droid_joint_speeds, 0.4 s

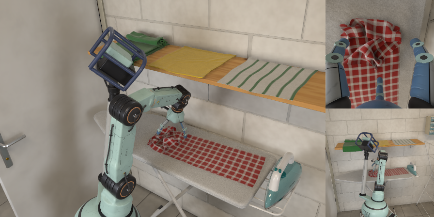R joints -40 -7 107 12 66 16, 268 295 962, -16 30 -94, 94 33 -6, 142, tips 0 -82 146, 71 41 147, -70 41 146. Torso joints 72. Camera 116 -1027 1866, 7 86 -50, 99 -12 -7

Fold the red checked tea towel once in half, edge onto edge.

[0.02, 0.08, -0.08, 0.14, 0.15, 0.59, 0.00, 0.000, 0.000, 0.000, 0.000, 0.000, 0.000, 0.000, 0.000, 0.000, 0.000]
